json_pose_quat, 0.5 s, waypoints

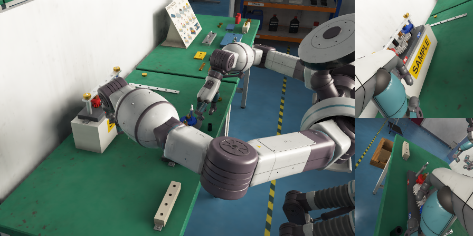R 587 7 83, 4 8 -100, 28 95 9, 27, tips 24 25 133, 25 92 135, 9 54 93. L 847 297 154, 5 -4 -100, -70 71 -7, 16, tips 24 -33 133, 26 -84 135, 9 -54 93. Base. Camera 265 1194 877, 30 -78 -55, -93 -36 0
{"right": {"position": [0.587, 0.007, 0.083], "rotation": [0.014, 0.144, 0.988, 0.044], "gripper": 0.027, "thumb": [0.024, 0.025, 0.133], "index": [0.025, 0.092, 0.135], "middle": [0.009, 0.054, 0.093]}, "left": {"position": [0.847, 0.297, 0.154], "rotation": [0.016, -0.378, 0.925, -0.030], "gripper": 0.016, "thumb": [0.024, -0.033, 0.133], "index": [0.026, -0.084, 0.135], "middle": [0.009, -0.054, 0.093]}, "base": [0.000, 0.000, 0.000]}

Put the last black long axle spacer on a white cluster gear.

{"right": {"position": [0.579, -0.019, 0.044], "rotation": [0.007, 0.101, 0.994, 0.044], "gripper": 0.028, "thumb": [0.025, 0.025, 0.133], "index": [0.025, 0.091, 0.135]}, "left": {"position": [0.848, 0.298, 0.154], "middle": [0.009, -0.054, 0.092]}}
